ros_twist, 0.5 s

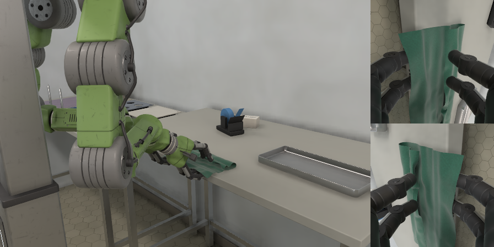R 396 -84 903, 79 0 -62, -62 0 -79, 37, tips 19 -25 147, 18 27 146, -18 26 147, -18 -26 147. L 395 76 903, 79 0 -62, 62 0 79, 36, tips 19 26 147, 18 -26 147, -18 -26 147, -18 26 147. Base. Camera -253 -847 1321, 59 76 -27, 78 -62 -4

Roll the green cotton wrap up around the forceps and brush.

right_twist: {linear: {x: -0.018, y: -0.002, z: -0.012}, angular: {x: -0.02, y: 0.00, z: 0.00}}
right_gripper: {position: 0.021}
right_thumb: {thumb_x: 0.000, thumb_y: 0.017, thumb_z: 0.000}
right_index: {index_x: 0.000, index_y: -0.011, index_z: 0.000}
right_middle: {middle_x: 0.000, middle_y: -0.018, middle_z: 0.000}
right_ring: {ring_x: 0.000, ring_y: 0.014, ring_z: 0.000}
left_twist: {linear: {x: -0.014, y: 0.000, z: -0.011}, angular: {x: 0.00, y: 0.00, z: 0.00}}
left_gripper: {position: 0.017}
left_thumb: {thumb_x: 0.000, thumb_y: -0.017, thumb_z: 0.000}
left_index: {index_x: 0.000, index_y: 0.018, index_z: 0.000}
left_middle: {middle_x: 0.000, middle_y: 0.018, middle_z: 0.000}
left_ring: {ring_x: 0.000, ring_y: -0.015, ring_z: 0.000}
cmd_vel: {linear: {x: 0.000, y: 0.000}, angular: {z: 0.000}}
